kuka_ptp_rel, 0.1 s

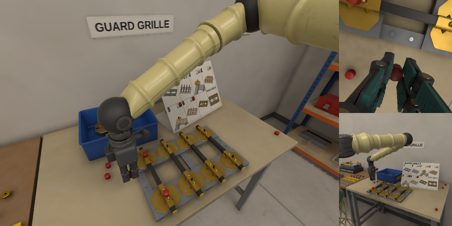R joints 98 60 57 120 79 65 11, 602 -299 104, 1 0 -100, -76 65 0, 16. Torso joints 755. Base. Camera 374 -73 555, 30 -75 -58, -92 -38 1

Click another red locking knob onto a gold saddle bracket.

PTP_REL {A1 0.00, A2 2.15, A3 -0.13, A4 1.94, A5 -1.08, A6 0.57, A7 0.03}
GRIP(0.0)
SET_torso({t1 -0.9})
